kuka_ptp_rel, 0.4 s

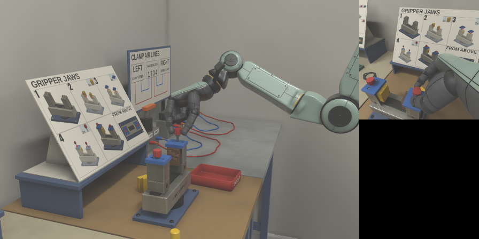R joints 28 11 105 32 -79 8, 631 -114 210, 19 51 -84, 94 -35 0, 8, tips 20 36 148, 24 74 151, 8 54 76, -14 52 67. Torso joints 751. Base. Camera 647 907 498, -2 -97 -25, -100 2 1

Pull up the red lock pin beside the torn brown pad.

PTP_REL {A1 -0.03, A2 -0.10, A3 -0.11, A4 0.01, A5 0.20, A6 -0.09}
GRIP(17.6)
SET_thumb({thumb_x -0.1, thumb_y -9.3, thumb_z 0.5})
SET_index({index_x -1.0, index_y 9.1, index_z -0.1})
SET_middle({middle_x 0.0, middle_y -0.5, middle_z 3.6})
SET_ring({ring_x 0.0, ring_y -1.5, ring_z 3.6})
